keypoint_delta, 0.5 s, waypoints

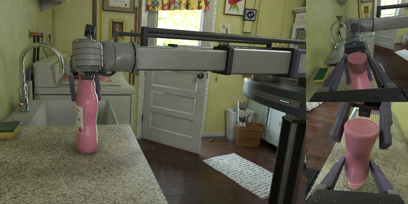R -201 176 804, 28 59 -76, -94 0 -34, 65. L -201 90 805, -25 23 94, 97 0 26, 59. Camera 345, 1 22 98, 100 -6 0

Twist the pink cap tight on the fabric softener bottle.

R500500500490500496509499503 L527499513431498496449498455
